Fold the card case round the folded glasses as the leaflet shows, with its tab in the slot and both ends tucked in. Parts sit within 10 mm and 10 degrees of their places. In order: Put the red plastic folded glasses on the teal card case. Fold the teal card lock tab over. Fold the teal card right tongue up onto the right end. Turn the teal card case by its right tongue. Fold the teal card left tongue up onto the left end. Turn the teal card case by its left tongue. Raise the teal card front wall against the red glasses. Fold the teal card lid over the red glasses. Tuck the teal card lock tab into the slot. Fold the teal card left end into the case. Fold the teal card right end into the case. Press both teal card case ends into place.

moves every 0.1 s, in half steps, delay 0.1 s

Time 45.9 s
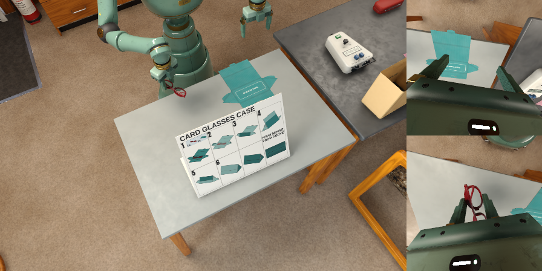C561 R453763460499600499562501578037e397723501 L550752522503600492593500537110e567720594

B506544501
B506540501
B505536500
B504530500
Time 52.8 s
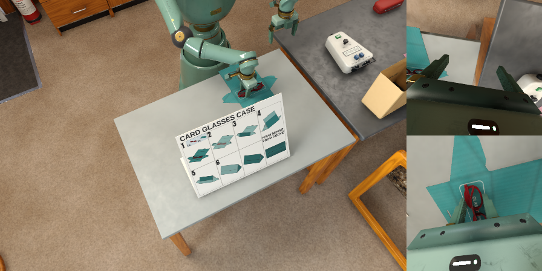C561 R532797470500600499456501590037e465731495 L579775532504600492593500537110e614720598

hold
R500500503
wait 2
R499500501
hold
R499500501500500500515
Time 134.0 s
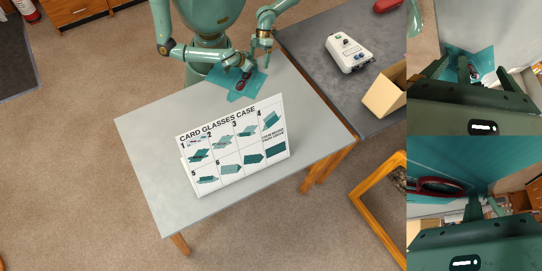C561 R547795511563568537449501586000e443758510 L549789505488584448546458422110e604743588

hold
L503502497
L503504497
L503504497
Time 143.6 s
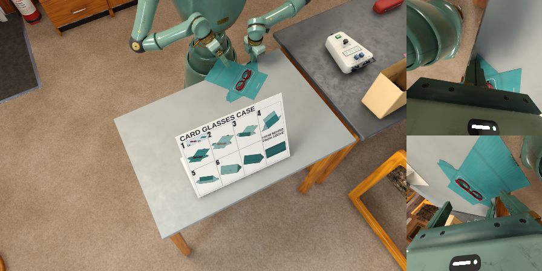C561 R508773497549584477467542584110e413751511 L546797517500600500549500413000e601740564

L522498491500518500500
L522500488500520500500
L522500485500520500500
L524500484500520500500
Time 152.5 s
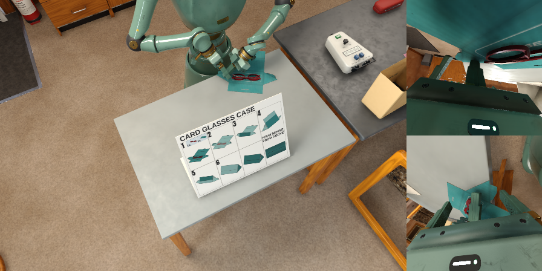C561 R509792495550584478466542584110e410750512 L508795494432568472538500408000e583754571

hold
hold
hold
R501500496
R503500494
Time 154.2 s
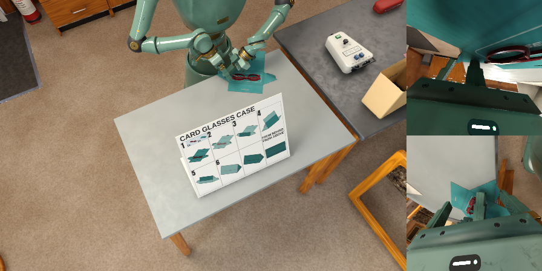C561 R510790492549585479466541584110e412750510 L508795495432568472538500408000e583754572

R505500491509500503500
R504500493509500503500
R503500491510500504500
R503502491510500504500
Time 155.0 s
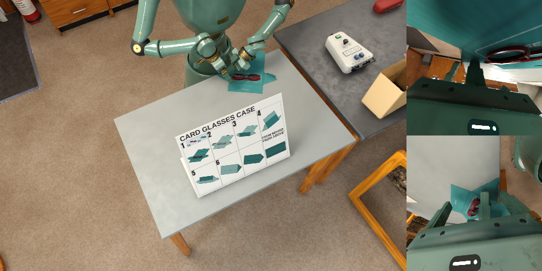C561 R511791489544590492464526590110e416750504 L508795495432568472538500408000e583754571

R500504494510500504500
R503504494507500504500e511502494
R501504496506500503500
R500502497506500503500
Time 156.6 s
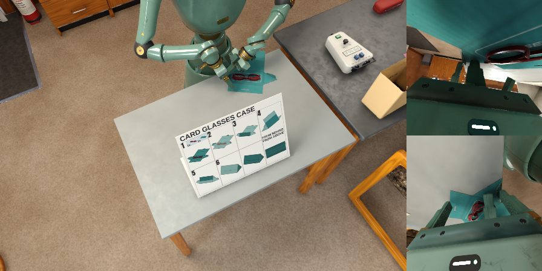C561 R512793487539592504463511592110e420749500 L508795495432568472538500408000e583754571

R501506496501500501500
R501504496501500501500
R501504496
R501506496
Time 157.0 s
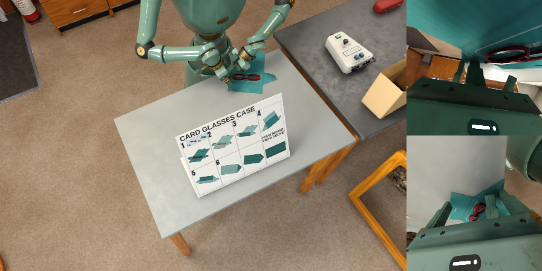C561 R512794487538592506463509592110e421749499 L508795495432568472538500408000e583754571

R500504497500500500500
R500502497
hold
hold
R500500500
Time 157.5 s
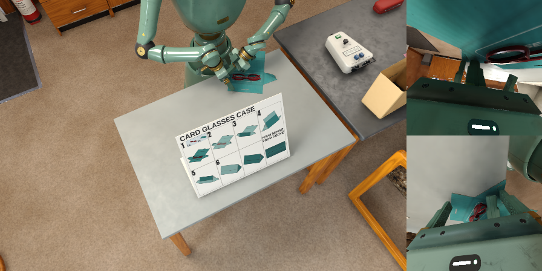C561 R512795486538592506463509592110e421749499 L508795495432568472538500408000e583754571

R499498501
R497494503
R497492506
R497492509503500500500
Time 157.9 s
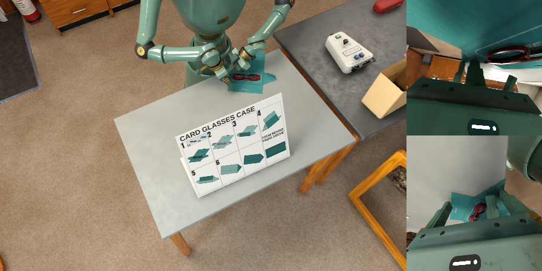C561 R512793487538592506463509592110e421749499 L508795495432568472538500408000e583754572

R497490509504500501500
R496488510506500503500
R496490513507500504500
R497492509507500504500
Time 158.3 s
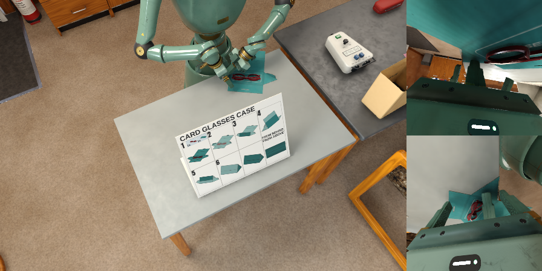C561 R511791490536593510463505593110e421748498 L508795495432568472538500408000e583754572

R499494507
R499496504503500500500
hold
hold
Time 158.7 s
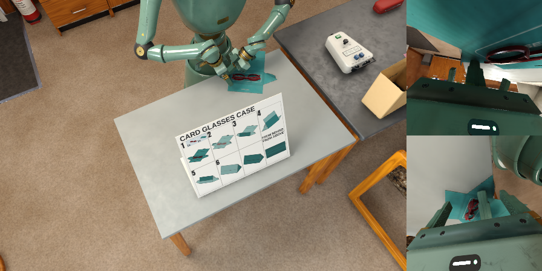C561 R511790491535593512463502593110e421748497 L508795495432568472538500408000e583754572

hold
L503514503
L503510503
L501506501
L501500501
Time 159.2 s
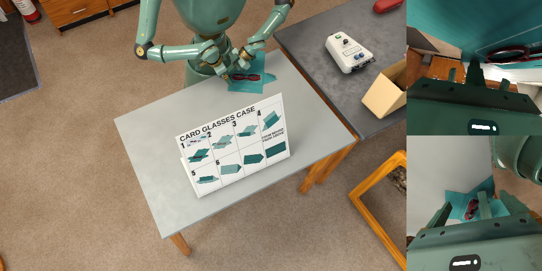C561 R511790490535593512463502593110e421748497 L509795495433569472538500408000e583754571

L506492503
L510482504
L516472507
R500500500500498500494 L524466509500500500536
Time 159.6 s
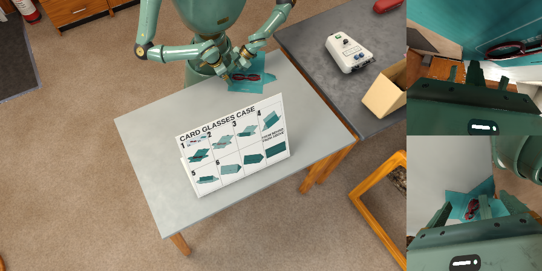C561 R511790490536593512463502593108e421748497 L511791496433569472538500408000e586753572

R497498503497492503500 L531464510
R495496509494486506494 L540466510
R491494516492478509500 L556472514
R486492520489470512494e511498488 L570476517
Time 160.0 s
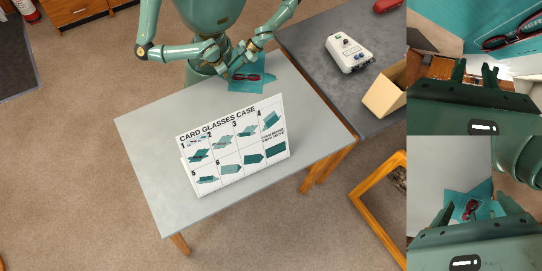C561 R509789493529595512450505587092e422747495 L522784499434569472538500408036e595749575

R485490519486466512500 L578480519500500500500
R485490519486466512494 L581486519501498499500
R485492519488466513500 L581492519501496499500
R486492517488468513494 L580496518500494500500e534472543
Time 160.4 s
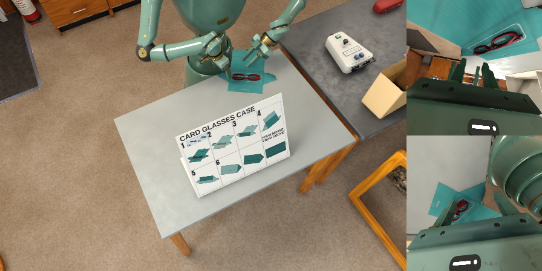C561 R506787497518598508429507570080e424746492 L540781503435570471541500409036e606741583

R488492516489468512500 L583498518501494499500
R493494513490466507494 L581498519501494499500
R496498507493464504500 L561500514
R499500504496462504494 L538502509500496500500
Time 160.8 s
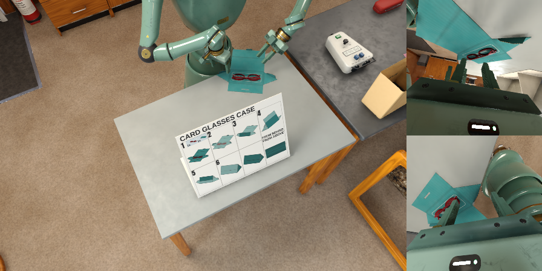C561 R504786499511599505413508549068e427745490 L555781506436571469544500410036e612735591

R500500503497462503500e510500495 L517500505
R500500503497464503494 L506500503
R500500503497464503500
R500500503496462502494
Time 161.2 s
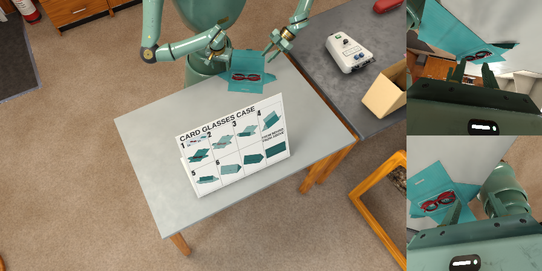C561 R505787499508600505403506525062e430744488 L557781506437571468545500411036e613734593

R499500501496462502500
R499500501496464502494
R500500503497464503500
R500500503497464503494e508502500
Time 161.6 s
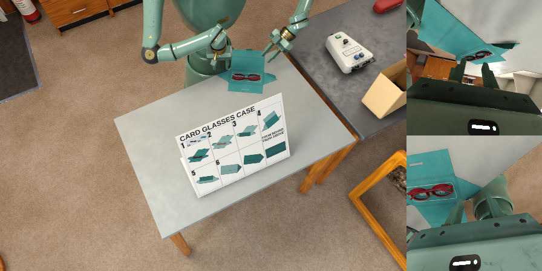C561 R505787500505600504400505497050e431743486 L557781506437571468545500411036e613734593

R499500501496462502500
R499498501496462502494
R499498501496464502500
R500500503497464503494
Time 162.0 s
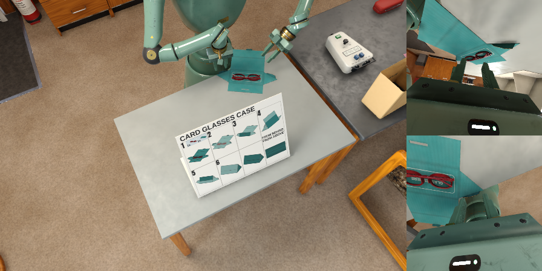C561 R504787500503600502405503469038e433743486 L557781506437571468545500411036e613734593

R500500503497464503500
R499500501496464502494
R499500501496462502500
R499500501499462501500e506504503
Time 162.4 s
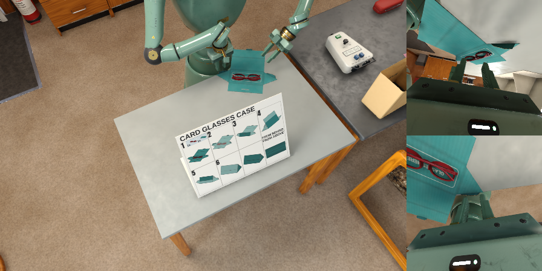C561 R504787500501600500418501443026e434743485 L557781506437571468545500411036e613734593

R501502501499462501500
R501504501500464500500
R499504501500464500500
R499504501500464500500
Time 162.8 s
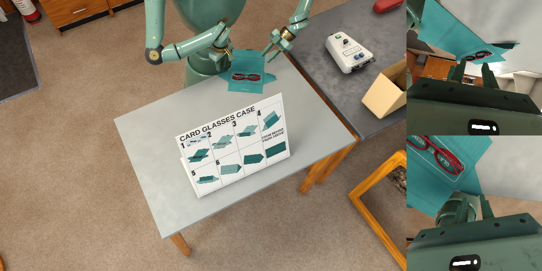C561 R505787500500600500437500422026e435743485 L557781506437571468545500411036e613734593

R500504503500462500500
R501504501500462500500
R500504500500464500500
R500504500500464500500e496504507
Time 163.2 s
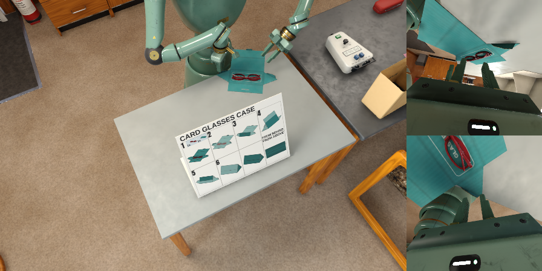C561 R505789500500600500465500406026e435743485 L557781506437571468545500411036e613734593

R499504501500462500500
R499504501500462500500
R500504500500464500500
R500504500500464500500
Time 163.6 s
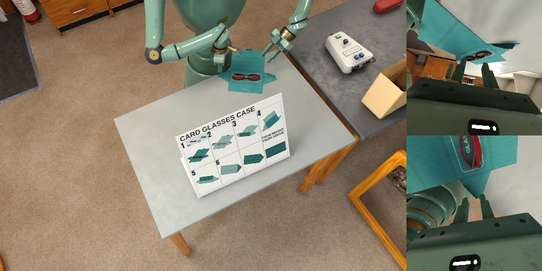C561 R505790501500600500493500400026e435744486 L557781506437571468545500411036e613734593

R500504500500462500500
R499504501500462500500
R499504501501464499500
R499504501501464499500e496504504
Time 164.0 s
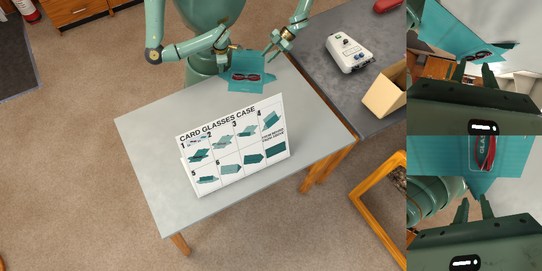C561 R505791501500600500518500402026e434743485 L557781506437571468545500411036e613734593

R500504500500466500500
R500506500500472500500
R500512500500484500500
R499516501
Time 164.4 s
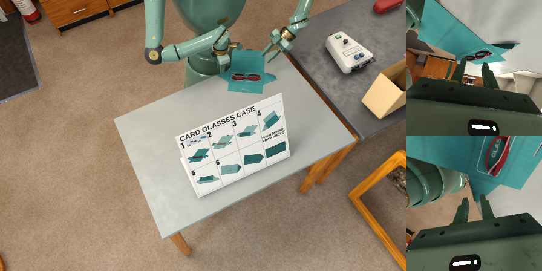C561 R505793501500600500538500407026e434744486 L557781506437571468545500411036e613734593

R499516501
R500516500
R500512500
R500508500
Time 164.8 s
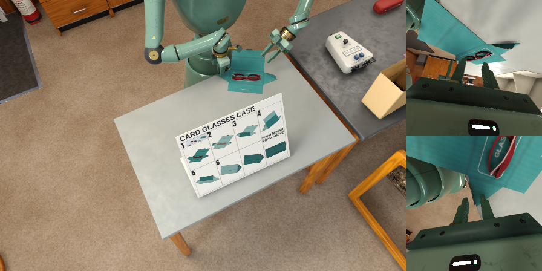C561 R505796501500600500538501407026e434745488 L557781506437571468545500411036e613734593

hold
hold
hold
R500500500499500499494
hold
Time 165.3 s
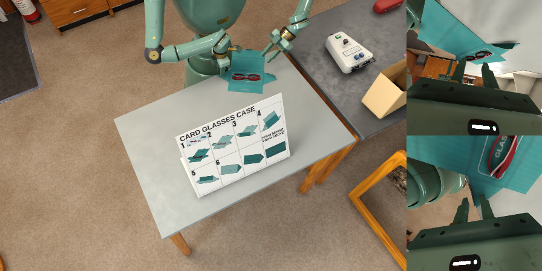C561 R505797501500600500538500407021e433745488 L557781506437571468545500411036e613734593

R499500501500500500494
hold
R499498499500500500495
hold
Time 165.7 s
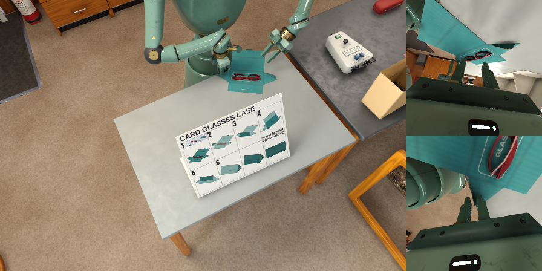C561 R504797501500600500538500407010e433745488 L557781506437571468545500411036e613734593

R500500500500500500497
hold
R499500501500500500497
hold
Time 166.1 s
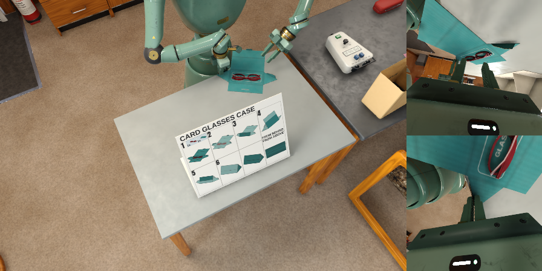C561 R504797501500600500538500407000e433745488 L557781506437571468545500411036e613734593

R500498500
hold
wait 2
R502500504500504500500
R502498507500510500500
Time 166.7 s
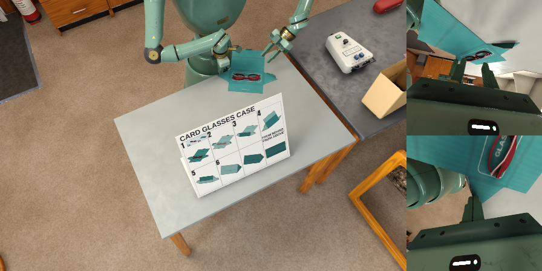C561 R505796501500600500537500407000e433745488 L557781506437571468545500411036e613734593

R502498510500516500500
R503500514500520500500
R506500514500522500500
R506498511500522500500e507510513
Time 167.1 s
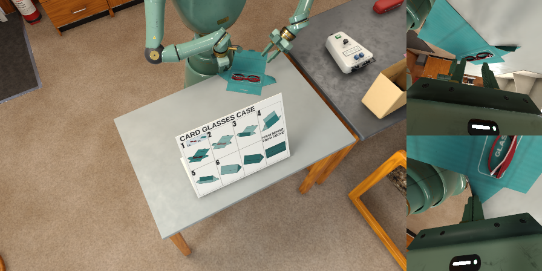C561 R505796503500600500523500403000e435746489 L557781506437571468545500411036e613734593

R506498511500522500500
R507500513500522500500
R509500511500522500500
R510500510500522500500
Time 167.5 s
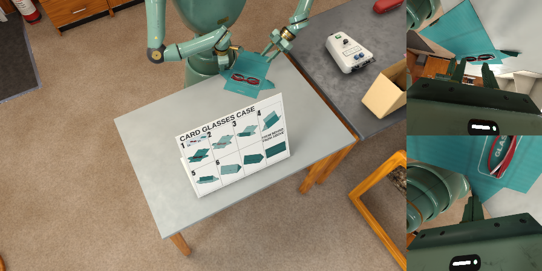C561 R507796506500600500506500400000e436748491 L557781506437571468545500411036e613734593

R510500510500522500500
R512500508500522500500
R512500508500522500500
R514498508500522500500
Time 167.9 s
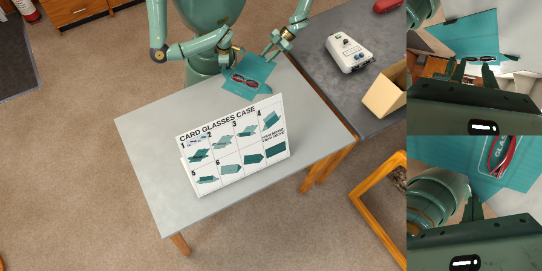C561 R510797507500600500489500401000e439749493 L557781506437571468545500411036e613734593

R514498508500522500500
R514498505500522500500
R514500505499522499500
R517498505499522499500e515510514
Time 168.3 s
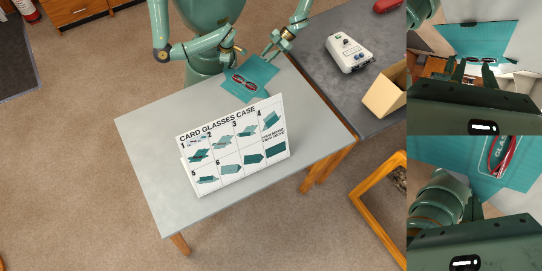C561 R513796509500600500472500404000e443750494 L557781506437571468545500411036e613734593

R516498504500522500500
R516500504500522500500
R516500504500522500500
R514498505500522500500
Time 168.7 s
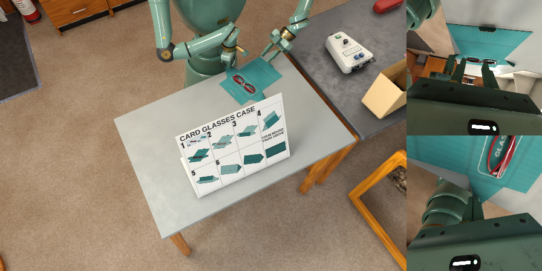C561 R516797509500600500458500409000e446752496 L557781506437571468545500411036e613734593

R511498505500522500500
R511498505500522500500
R513500507499522499500
R511500505499522499500
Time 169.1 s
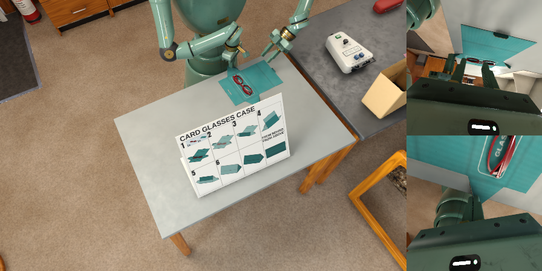C561 R519796510500600500443500418000e449753498 L557781506437571468545500411036e613734593

R510500507500522500500
R511500505500522500500
R513500507500522500500
R513498504500522500500e510506515
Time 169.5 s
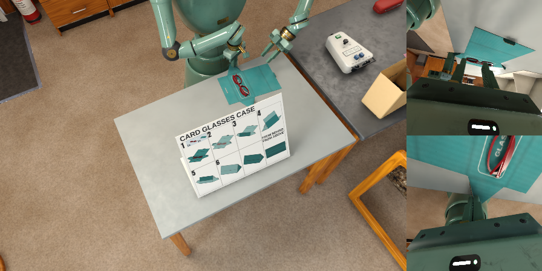C561 R521797512500600500430500428000e452753499 L557781506437571468545500411036e613734593

R511498503500522500500
R513500501500522500500
R513500498500522500500
R513500498499522499500
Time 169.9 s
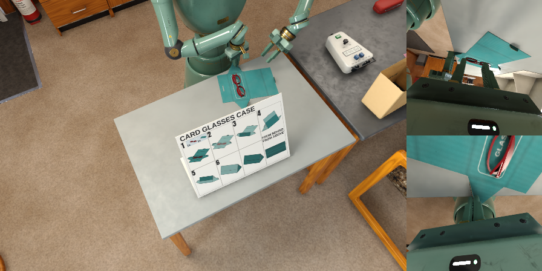C561 R525797512500600500418500443000e454754502 L557781506437571468545500411036e613734593

R511500497499520499500
R511498497501522499500
R513498495501522499500
R513500493500522500500
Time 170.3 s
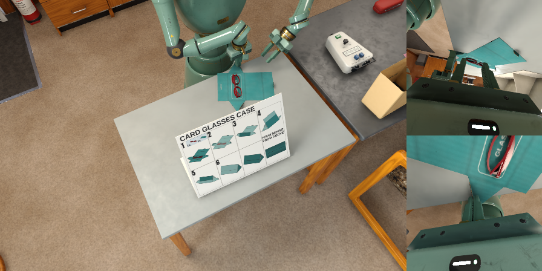C561 R527797511500600500409500458000e456754503 L557781506437571468545500411036e613734593

R513500493500522500500
R511500494500522500500
R510500493500522500500
R511498491500522500500
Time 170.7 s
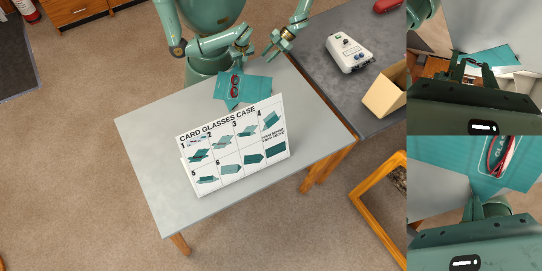C561 R530797509500600500404500474000e459754504 L557781506437571468545500411036e613734593

R511498491500522500500
R511498491500522500500
R511498491499522499500e510502510
R511500488499522499500
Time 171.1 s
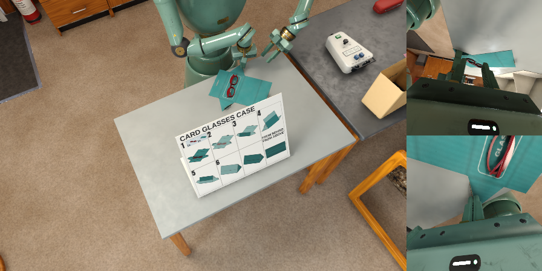C561 R532796508500600500401500488000e461754505 L557781506437571468545500411036e613734593

R508500488500522500500
R507498487500522500500
R507498487500522500500
R507498487500522500500
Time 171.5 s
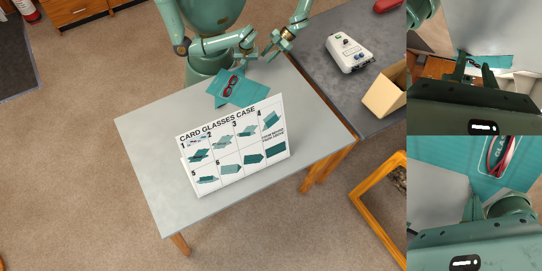C561 R534796505500600500400500505000e463754505 L557781506437571468545500411036e613734593

R505500486500522500500
R507500484499522499500
R505498483499520499500
R504498482500522500500
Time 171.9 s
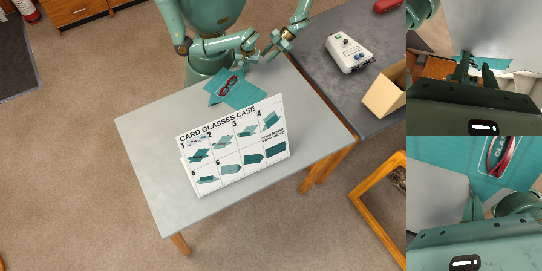C561 R536796502501600500402501522000e464754505 L557781506437571468545500411036e613734593

R502500483500522500500
R502500483499522501500
R501498482499522501500
R500498483500522500500
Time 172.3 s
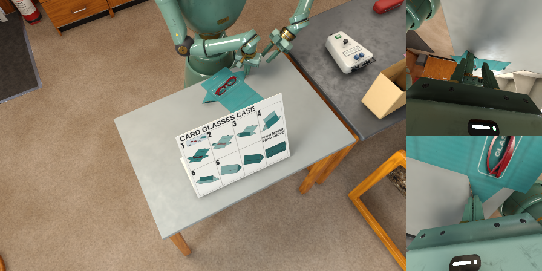C561 R536796497500600500408500540000e466753505 L557781506437571468545500411036e613734593

R498500482500522500500
R498500482500520500500
R498498484499516499500
R498500490499512499500
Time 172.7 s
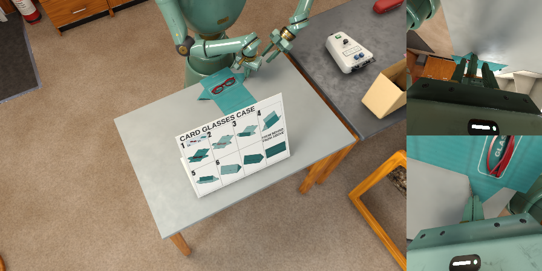C561 R536796493500600500415500553000e465753505 L557781506437571468545500411036e613734593

R498500496500506500500
hold
hold
R500498500500500500520
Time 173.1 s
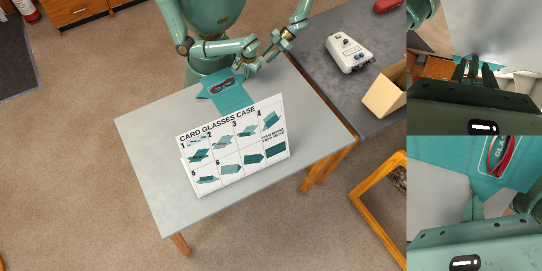C561 R536796493500600500417500555000e465753505 L557781506437571468545500411036e613734593

hold
hold
R499500501
hold
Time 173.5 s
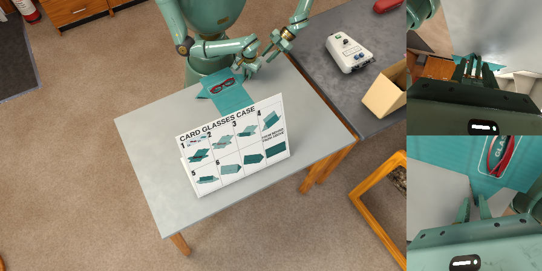C561 R536796492500600500417500556021e466753505 L557781506437571468545500411036e613734593

hold
hold
R500494500
R500488500
R500482503
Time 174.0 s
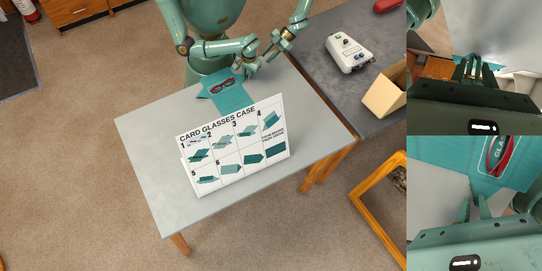C561 R536795492500600500417500555021e466753505 L557781506437571468545500411036e613734593

R500476503e507502507
R500474500
R500476500500502500540
R487478502497510497540
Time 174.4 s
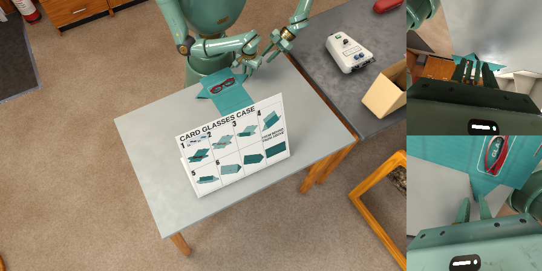C561 R536790493500600500417500556021e467753505 L557781506437571468545500411036e613734593

R472480501494518497540 L497500500500500500488
R463482501493522496540 L490502496501494499500
R459484500493526496540e459510502 L483504489501488499500
R458484501493528496520e454504487 L473506482501480499500
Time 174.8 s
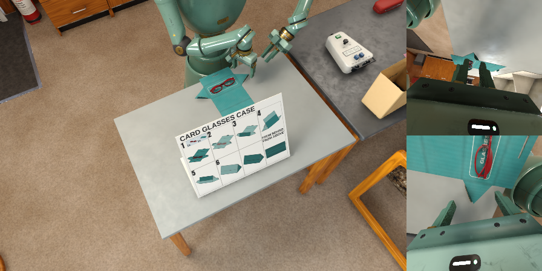C561 R529786493503600494427506569100e460755507 L555782505439571466549500413024e612735592

R459486502491526495500e453498477 L465510475501474499500
R460490504488522492500e447498480 L461510474500472497500
R461494510487520490500 L461510474501472496500
R461496512484518488500 L461510474503470497500
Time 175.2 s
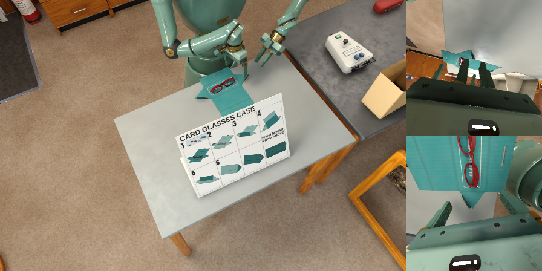C561 R519783494509598483443519580110e448756504 L546784499449573454567500426024e606742590

R461496512483516486500 L463510476501470499500
R461496512481516488500 L464512477500472497500
R464496512483516489500 L467510477500474497500
R472498509487512490500 L474506481501478499500
